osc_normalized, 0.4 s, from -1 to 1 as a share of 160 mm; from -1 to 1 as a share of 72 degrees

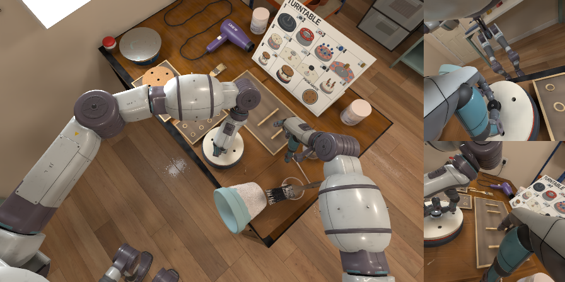R 865 -250 868, -12 13 -98, 74 68 0, 85, tips 21 -14 152, 21 130 153, 9 54 93. L 758 -63 815, 0 -2 -100, 100 9 0, 12, tips 25 -35 133, 26 -79 135, 9 -56 78. Base. Camera 481 -184 1695, 29 18 -94, 51 -86 -1

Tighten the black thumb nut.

[0.000, 0.000, 0.000, 0.000, 0.000, 0.000, -0.43, 0.000, 0.000, 0.000, 0.000, 0.000, 0.000, 0.000, 0.000, 0.000, -0.002, 0.001, -0.003, 0.000, 0.003, -0.069, 0.78, -0.004, 0.058, 0.016, -0.013, -0.066, 0.022, 0.000, 0.000, 0.000, 0.000, 0.000, 0.000]
